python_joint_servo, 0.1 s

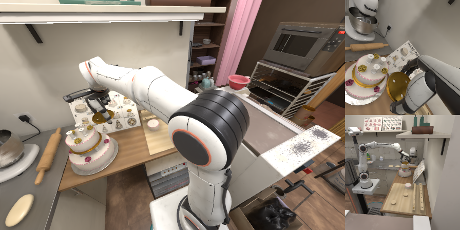R joints -29 4 94 -13 53 -17, 581 315 1186, 0 -1 -100, 86 51 -1, 102, tips 22 5 177, 33 129 178, 9 129 178, -14 61 79, -31 60 72. Torso joints 525. Base. Camera 20 128 1599, 70 -26 -66, -35 -94 0
arm.servo_j([-0.504, 0.072, 1.633, -0.229, 0.931, -0.289])
arm.gripper.move(0.102)
arm.move_thumb(0.022, 0.005, 0.177)
arm.move_index(0.033, 0.129, 0.178)
arm.move_middle(0.009, 0.129, 0.178)
arm.move_ring(-0.014, 0.061, 0.079)
arm.move_little(-0.031, 0.060, 0.072)
torso.move(0.525)
base.move(0.000, 0.000, 0.000)

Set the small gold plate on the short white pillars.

arm.servo_j([-0.598, 0.125, 1.539, -0.307, 0.974, -0.186])
arm.gripper.move(0.087)
arm.move_thumb(0.021, 0.014, 0.177)
arm.move_index(0.033, 0.125, 0.178)
arm.move_middle(0.009, 0.124, 0.178)
arm.move_ring(-0.014, 0.062, 0.079)
